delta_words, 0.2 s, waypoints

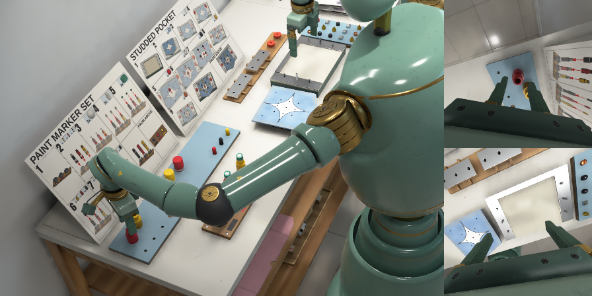R 112 1236 1710, 0 100 0, 58 0 81, 110. L -389 1301 1097, 1 100 -1, -54 1 84, 42. Base. Camera 1379, -8 69 72, 99 11 0

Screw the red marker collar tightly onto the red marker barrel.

R right 0 L down 13 away 1 B500500500
